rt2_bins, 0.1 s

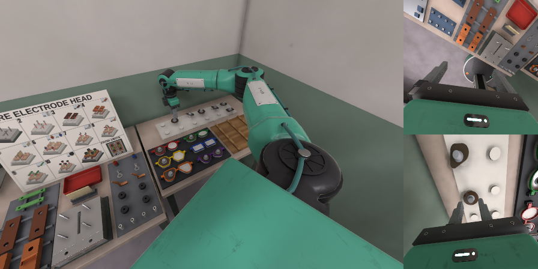R 665 -470 57, -1 -1 -100, -94 34 0, 36. L 478 248 291, 0 0 -100, 0 -100 0, 110. Base. Head -49 45. Camera 108 -62 579, 45 -53 -71, -76 -65 0

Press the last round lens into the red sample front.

0 128 128 121 129 127 128 180 128 128 128 128 128 128 0 128 128 128 128 128
